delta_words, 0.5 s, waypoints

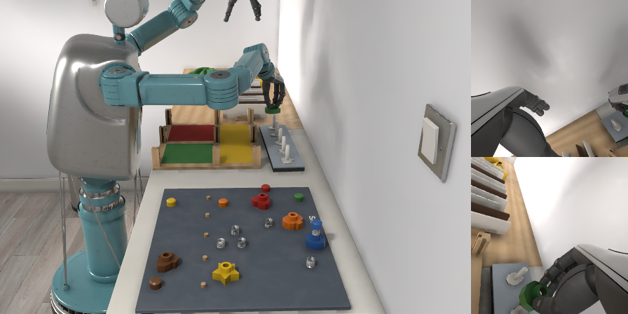R 133 515 1616, 2 100 3, 70 -3 71, 16, tips 16 27 124, 22 60 126, 4 57 126. L 24 238 1756, 0 100 0, -97 0 -25, 96, tips 15 12 123, 21 -106 124, 4 -106 125. Base. Camera 652, 0 41 91, 100 0 0

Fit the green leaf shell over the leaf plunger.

R right 12 down 6 away 60 ccw 8 close 15t501510498i499491497m500499500 L right 0 B500500500
